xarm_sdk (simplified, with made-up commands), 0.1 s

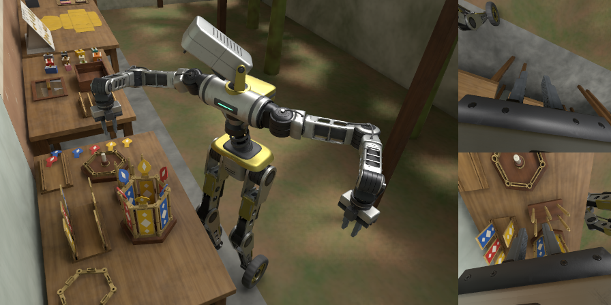R 397 -380 330, 0 0 -100, -94 33 0, 29. L 218 612 342, 0 0 -100, 26 97 0, 27. Base. Camera 1058 740 1233, -62 -46 -63, -63 77 5
right.set_servo_cartesian([396.8, -379.9, 329.7, 179.7, -0.1, -109.4])
right.set_gripper_position(222)
left.set_servo_cartesian([218.3, 611.7, 341.6, -179.9, 0.1, 165.1])
left.set_gripper_position(211)
base.move(0.0, 0.0, 0.0)

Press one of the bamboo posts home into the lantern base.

right.set_servo_cartesian([415.0, -359.9, 301.7, 180.0, 0.3, -114.4])
left.set_servo_cartesian([218.5, 611.7, 342.3, -179.9, 0.1, 165.1])
